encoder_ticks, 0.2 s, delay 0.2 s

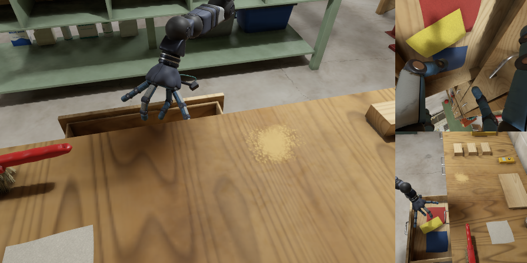R joints 65 -14 119 -1 -67 1, 159 -337 777, 26 -55 -79, 34 -72 61, 70, tips 0 -43 147, 114 0 129, 0 43 147, -115 0 129. Torso joints 669. Base. Camera 755 -596 1355, -58 40 -71, 57 82 -1
2790,1890,3404,2036,1280,2056,70,0,-43,147,114,0,129,0,43,147,-115,0,129,669,0,0,2048

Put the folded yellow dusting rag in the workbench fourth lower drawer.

done
